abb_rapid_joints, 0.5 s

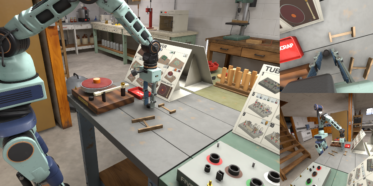R joints 40 54 25 88 -29 45 -4, 542 -221 29, 0 0 -100, 0 -100 0, 38. Torso joints 439. Base. Camera -61 -929 487, 56 73 -40, 79 -61 0
MoveAbsJ [39.9,54.4,24.6,87.5,-28.6,44.6,-3.9], vmax, fine, tool0;
g_MoveTo 37.7;
Set_torso [438.9];
Set_base [0.0,0.0,0.0];

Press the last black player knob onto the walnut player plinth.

MoveAbsJ [39.8,54.7,24.3,87.6,-28.8,44.2,-3.8], vmax, fine, tool0;
g_MoveTo 34.7;
Set_base [0.0,0.2,0.0];
